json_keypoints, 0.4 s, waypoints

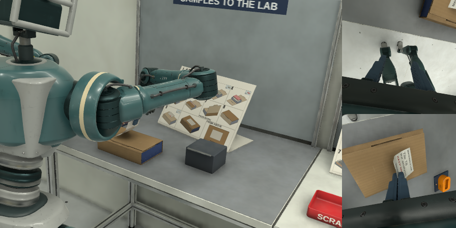R 481 -100 129, 8 33 -94, 20 92 34, 0. L 342 141 148, -6 -24 -97, -20 -95 25, 55. Base. Camera -746 -704 665, 88 33 -34, 36 -93 6
{"right": {"points": [471.8, -139.4, 241.5, 479.0, -109.0, 125.2, 483.1, -90.4, 132.0]}, "left": {"points": [348.5, 169.8, 264.6, 334.3, 105.4, 157.6, 349.3, 176.5, 139.1]}, "base": [0.0, 0.0, 0.000]}

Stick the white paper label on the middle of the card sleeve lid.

{"right": {"points": [471.1, -143.7, 236.6, 478.2, -113.4, 120.3, 482.3, -94.8, 127.1]}, "left": {"points": [348.5, 169.7, 264.6, 334.3, 105.3, 157.6, 349.3, 176.4, 139.1]}, "base": [0.0, -0.1, 0.000]}
